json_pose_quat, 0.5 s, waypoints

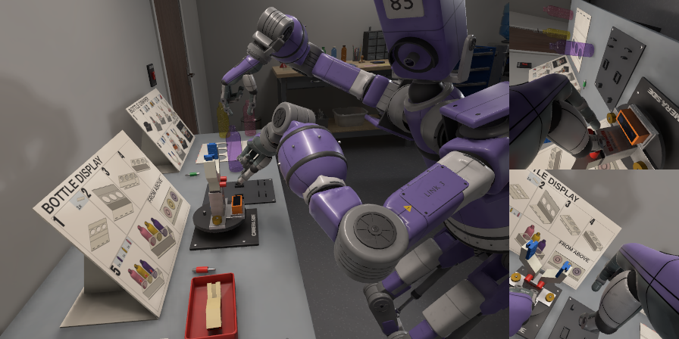R 534 -106 1152, 0 0 -100, 100 0 0, 22, tips 15 21 124, 15 73 125, 6 43 74, -10 40 66. L 540 -4 1006, 68 7 -73, -1 100 9, 3, tips 15 -33 124, 16 -59 126, 6 -44 71, -10 -40 64. Base. Camera 504 721 1354, 0 -91 -41, -100 3 -7
{"right": {"position": [0.534, -0.106, 1.152], "rotation": [0.000, -0.709, -0.706, 0.000], "gripper": 0.022, "thumb": [0.015, 0.021, 0.124], "index": [0.015, 0.073, 0.125], "middle": [0.006, 0.043, 0.074], "ring": [-0.010, 0.040, 0.066]}, "left": {"position": [0.540, -0.004, 1.006], "rotation": [0.362, 0.013, 0.931, 0.041], "gripper": 0.003, "thumb": [0.015, -0.033, 0.124], "index": [0.016, -0.059, 0.126], "middle": [0.006, -0.044, 0.071], "ring": [-0.010, -0.040, 0.064]}, "base": [0.000, 0.000, 0.000]}

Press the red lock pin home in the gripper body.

{"right": {"gripper": 0.021, "thumb": [0.015, 0.021, 0.125], "index": [0.015, 0.073, 0.126]}, "left": {"position": [0.514, 0.091, 1.026], "rotation": [0.360, 0.013, 0.932, 0.042], "gripper": 0.014, "thumb": [0.015, -0.026, 0.124], "index": [0.015, -0.067, 0.127], "middle": [0.006, -0.044, 0.073], "ring": [-0.010, -0.040, 0.066]}}
